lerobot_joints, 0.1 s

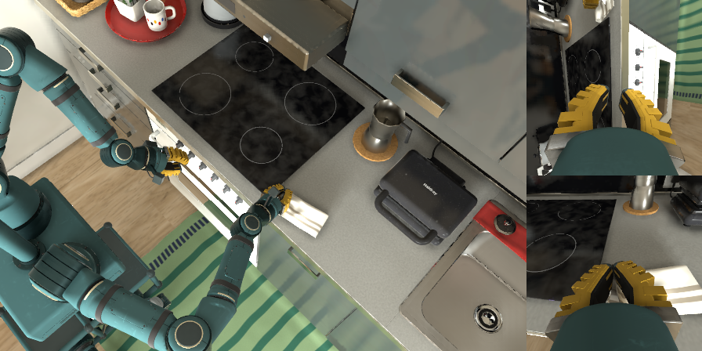R joints -104 -65 -109 108 24 -23 67, 653 -375 959, 92 11 -39, 17 -98 11, 0. L joints -12 37 31 129 53 -40 35, 478 -118 1027, 67 -38 -64, -64 16 -75, 18. Torso joints 99. Camera 170 -710 2226, 34 30 -89, 71 -71 3
{"right_j1.pos": -103.7, "right_j2.pos": -64.9, "right_j3.pos": -108.6, "right_j4.pos": 108.2, "right_j5.pos": 24.3, "right_j6.pos": -22.8, "right_j7.pos": 67.4, "right_grip.pos": 0, "left_j1.pos": -11.6, "left_j2.pos": 37.2, "left_j3.pos": 31.5, "left_j4.pos": 129.0, "left_j5.pos": 52.7, "left_j6.pos": -40.4, "left_j7.pos": 35.1, "left_grip.pos": 20, "t1.pos": 98.7}

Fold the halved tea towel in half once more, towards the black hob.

{"right_j1.pos": -102.4, "right_j2.pos": -66.1, "right_j3.pos": -107.5, "right_j4.pos": 110.4, "right_j5.pos": 22.0, "right_j6.pos": -25.3, "right_j7.pos": 67.4, "right_grip.pos": 0, "left_j1.pos": -11.7, "left_j2.pos": 37.2, "left_j3.pos": 31.5, "left_j4.pos": 129.0, "left_j5.pos": 52.7, "left_j6.pos": -40.4, "left_j7.pos": 35.1, "left_grip.pos": 18, "t1.pos": 98.7}
